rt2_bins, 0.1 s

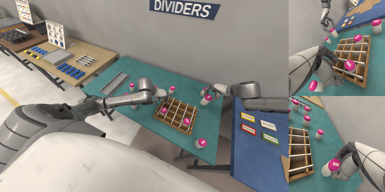R 690 -233 165, 1 0 -100, 78 63 1, 38, tips 14 23 134, 26 78 135, 7 77 135, -11 44 65. L 513 76 142, 2 -2 -100, -66 75 -3, 56, tips 13 -15 134, 25 -87 135, 7 -87 135, -10 -44 70. Base. Camera 124 28 734, 54 24 -81, 41 -91 0

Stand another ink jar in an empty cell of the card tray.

0 117 136 133 128 128 128 198 128 128 128 128 128 128 128 128 128 128 128 127 135 145 125 129 128 132 118 128 128 128 128 128 128 128 128 128 128 128 128 128 128 128
